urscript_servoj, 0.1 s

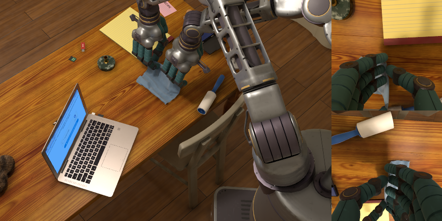R joints -33 81 28 71 -58 52 -54, 549 477 116, 9 11 -99, -75 66 1, 0, tips 0 -11 230, 37 6 232, 0 15 235, -37 7 232. L joints 12 56 -38 76 20 49 92, 659 598 78, -7 -6 -100, 74 -67 -1, 0, tips 0 11 229, 37 -9 232, 0 -16 234, -37 -11 232. Torso joints 146. Camera -635 497 1679, 54 2 -84, 6 -100 2
servoj([-0.5783, 1.4146, 0.4936, 1.2397, -1.0039, 0.9086, -0.9493]) # right
rq_move(255) # right
set_thumb([0.000, -0.011, 0.230]) # right
set_index([0.037, 0.006, 0.232]) # right
set_middle([0.000, 0.015, 0.235]) # right
set_ring([-0.037, 0.007, 0.232]) # right
servoj([0.2123, 0.9856, -0.6607, 1.3298, 0.3477, 0.8486, 1.6120]) # left
rq_move(255) # left
set_thumb([0.000, 0.011, 0.229]) # left
set_index([0.037, -0.009, 0.232]) # left
set_middle([0.000, -0.016, 0.234]) # left
set_ring([-0.037, -0.011, 0.232]) # left
set_torso([0.146])

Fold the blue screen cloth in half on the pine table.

servoj([-0.5707, 1.4142, 0.4884, 1.2463, -1.0078, 0.9007, -0.9515]) # right
rq_move(254) # right
set_thumb([0.000, -0.004, 0.226]) # right
set_index([0.037, 0.007, 0.232]) # right
set_middle([0.000, 0.006, 0.232]) # right
servoj([0.2107, 0.9912, -0.6573, 1.3292, 0.3520, 0.8382, 1.6147]) # left
set_thumb([0.000, 0.007, 0.227]) # left
set_middle([0.000, -0.010, 0.232]) # left
